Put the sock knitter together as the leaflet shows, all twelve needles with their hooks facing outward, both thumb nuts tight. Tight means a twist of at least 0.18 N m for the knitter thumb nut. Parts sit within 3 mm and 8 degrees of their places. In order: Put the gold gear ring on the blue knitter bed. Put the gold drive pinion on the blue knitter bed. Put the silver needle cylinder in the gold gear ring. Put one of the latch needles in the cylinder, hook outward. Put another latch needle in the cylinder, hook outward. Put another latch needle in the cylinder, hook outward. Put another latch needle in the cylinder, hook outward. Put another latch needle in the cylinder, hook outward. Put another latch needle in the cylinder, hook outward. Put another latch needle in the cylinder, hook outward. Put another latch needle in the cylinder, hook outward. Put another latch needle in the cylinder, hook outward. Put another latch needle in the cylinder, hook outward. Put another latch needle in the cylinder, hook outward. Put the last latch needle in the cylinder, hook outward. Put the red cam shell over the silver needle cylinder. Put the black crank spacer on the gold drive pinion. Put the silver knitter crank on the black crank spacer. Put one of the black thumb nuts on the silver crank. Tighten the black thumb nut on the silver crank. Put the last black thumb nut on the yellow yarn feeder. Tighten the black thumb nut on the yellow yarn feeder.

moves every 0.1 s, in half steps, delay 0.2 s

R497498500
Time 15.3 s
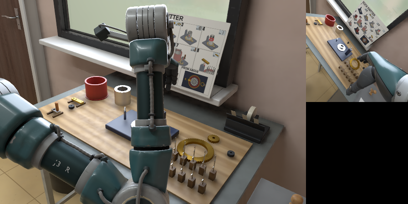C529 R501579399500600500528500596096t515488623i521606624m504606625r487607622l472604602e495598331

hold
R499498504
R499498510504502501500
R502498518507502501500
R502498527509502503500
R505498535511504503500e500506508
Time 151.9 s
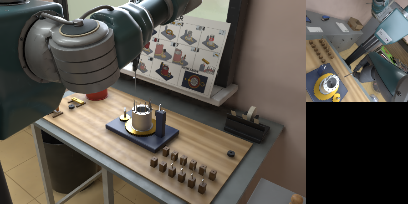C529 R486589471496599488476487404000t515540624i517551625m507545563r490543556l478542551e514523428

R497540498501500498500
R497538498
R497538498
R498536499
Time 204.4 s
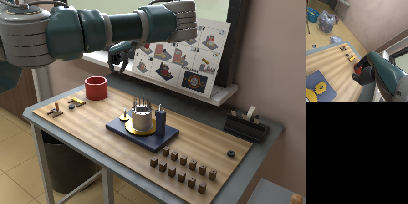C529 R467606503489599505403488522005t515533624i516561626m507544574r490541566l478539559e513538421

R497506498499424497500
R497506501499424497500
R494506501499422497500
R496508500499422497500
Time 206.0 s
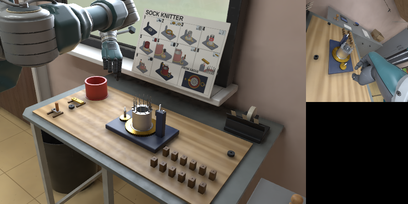C529 R466612503502600491537491407005t515533624i516561626m507544574r490541566l478539559e475540457

R497506498502426501500
R497506498502424501500
R497504498502424501500
R497506498500424500500
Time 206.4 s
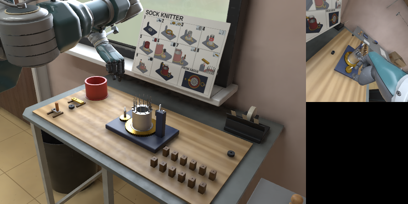C529 R466614503506600494579492439005t515533624i516561626m507544574r490541566l478539559e477534456

R497506498500426500500e530478479
R499506497502426501500e546504472
R499506497502426501500e559512462
R499506497502424501500
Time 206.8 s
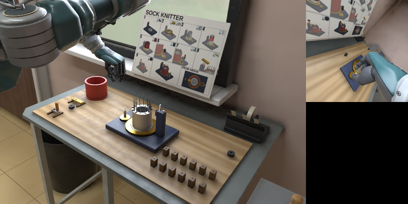C529 R466615503508600498599492489005t515533624i516561626m507544574r490541566l478539559e482528453

R497506498502424501500
R497506498502426501500
R497506498500432500500
R496504500500444500500
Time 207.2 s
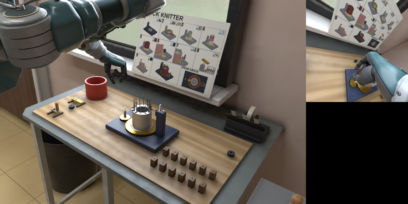C529 R467616503507600502593493536005t515533624i516561626m507544574r490541566l478539559e492528445

R487498513500466500500
R475494529
R455500552
R441510571e454536547
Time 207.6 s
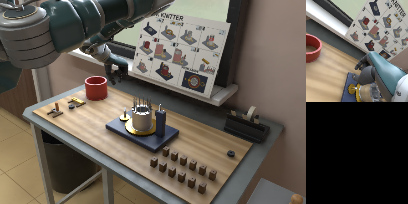C529 R465617505505600504572493569005t515533624i516561626m507544574r490541566l478539559e498525440

R431516587502500501500e454574547
R428518592
R430520593e421562554
R424518594
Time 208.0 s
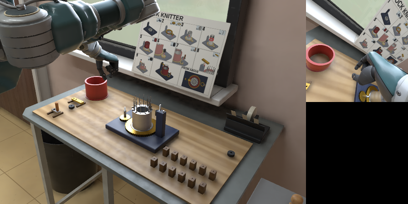C529 R453619520505600504572494569005t515533624i516561626m507544574r490541566l478539559e489533449

R428518587e411568541
R436514580e416580528
R453514560e431574516
R467510541e443552511
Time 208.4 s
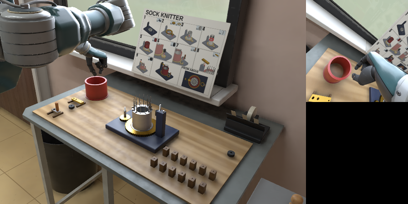C529 R441623537505600504572494569005t515533624i516561626m507544574r490541566l478539559e472545459

R483504520e469528504
hold
hold
R501498498
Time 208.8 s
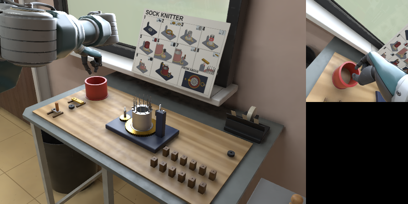C529 R433625547505600504572494569005t515533624i516561626m507544574r490541566l478539559e460555461

R500498500500500500500
Rt500492502i499511501m499501505r500500501
Rt500470502i499533499m498512525r499500513l501499504
Rt500449494i500553489m497546540r496523541l499507530
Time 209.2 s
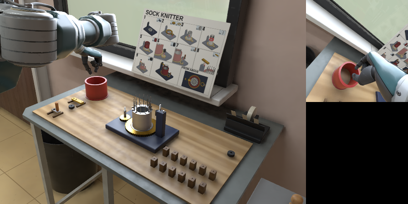C529 R433625547505600505572493569005t515532624i516562626m507544574r490541566l478539559e460556461

Rt499445485i504555482m497577530r494564546l494541545
Rt499458481i504534485m498575509r496588523l488578526
Ri505518489m501546493l490579496
Rt501492493i503507495m501517493r503534489l497546483
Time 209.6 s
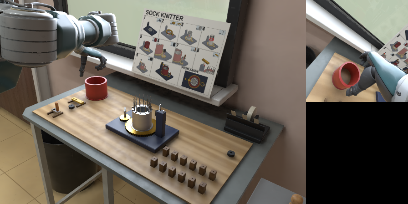C529 R433625547505600505572493569096t514479618i517619614m503600617r485577614l475557600e460556461

Rt501497496r503510494l502514488
R498502496t501503502i501497502m500498502r502499502l503500500
R498518496t500504504i500495505m500496505r500496504e491524499
R497536498m500496504e488542493
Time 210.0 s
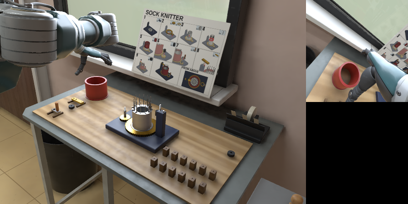C529 R433625547505600505572493569096t515464607i521630607m504630608r487630605l470621589e460556461

R498552499t500504504i500496504m500495504r500496503e484556488
R499556497t500505503i500497501m500498500e480554490
R500554496t501500500i500498501m500498502
R499542497t500501500i500497501m500499500
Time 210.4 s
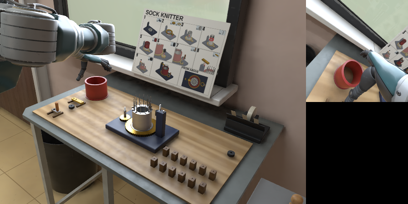C529 R433633547505600504572494569096t515469612i521624613m504625613r487625610l471620590e458562460

R498524499t500508504i500494504m500497502
Rt499500500i500501500m500499500
Rt500504503i500499501m500498501
Rt500495498i500504498m500501500
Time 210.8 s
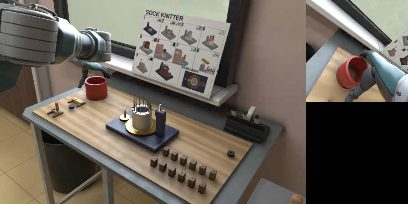C529 R433640547505600505572493569096t515474615i521619615m504622614r488624610l471620590e455568459

hold
hold
R502498497
hold
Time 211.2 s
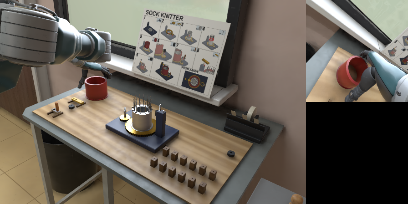C529 R433640547505600505572493569096t515471614i521622614m504623615r488624610l471620590e455568459

hold
hold
R497500498t500503501i500496503m500497502r500498502l501497503
Rt500505503i500493505m500495504r500496504l501495505
R497500498r500495504l501495505
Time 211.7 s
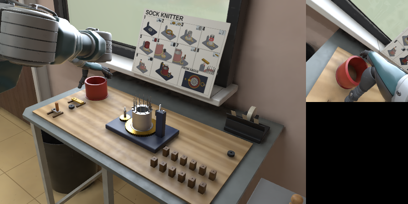C529 R434640547505600505572493569096t515470613i521623613m504623614r488624610l471620590e456568459

Ri500493504m500495503r500494504l500495504
Ri500494504m500495504r500494504l500495504
Rt500501500i500499500m500495503r500494504l500495504
R497500498t500503501i500499500m500495503r500495503l500495504
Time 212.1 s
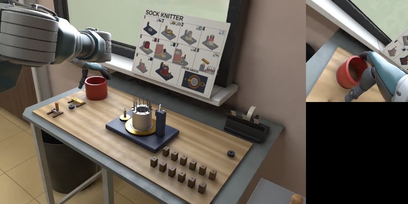C529 R433640547505600505572493569096t515475616i521616618m504618618r488619615l472614595e455568459

R498502496t500504502m500494503r500494503l500495503
Rt500504503m500499500r500494503l500495504
R498500496t500504502r500495503l500495503
R497500498t500504502m500500499r500495502l500497502
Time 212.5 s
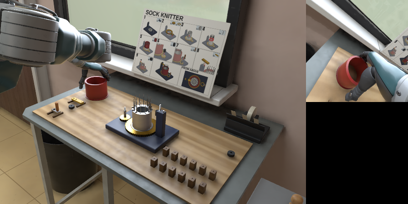C529 R433640547505600505572493569096t515478617i521616618m504614621r488613619l472609599e455569459

R497500498t500506503r500501500
Rr500501499
Rt500504502
R498500496t501504502
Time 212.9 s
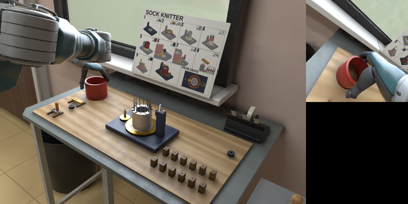C529 R433641547505600505572493569096t515483620i521616618m504614621r487608621l472603603e455569459

hold
Rt500504501i500499500
Rt500504501l500503498
Ri500499500
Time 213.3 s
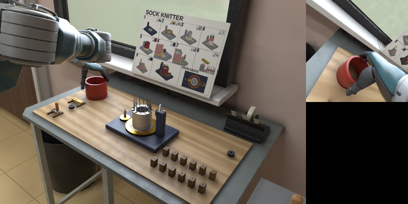C529 R433641547505600505572493569096t515488623i521616618m504614621r487610620l472603603e455569459

Rt500500501i500501500
Rl500502499
hold
R498500499t500504501m500499500
